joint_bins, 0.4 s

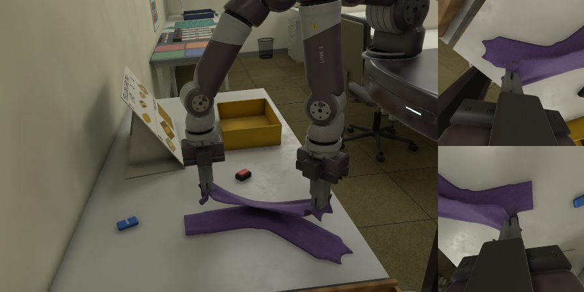R joints -12 65 11 69 0 35 -80, 540 -87 93, 0 0 -100, 100 4 0, 3. L joints -34 53 8 125 -1 -7 73, 300 25 93, 0 -1 -100, 61 -79 1, 4. Torso joints 784. Base. Camera 531 629 556, -4 -89 -45, -99 8 -8

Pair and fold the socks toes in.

124 148 124 109 128 130 132 0 138 143 133 117 129 119 117 9 128 128 128 128
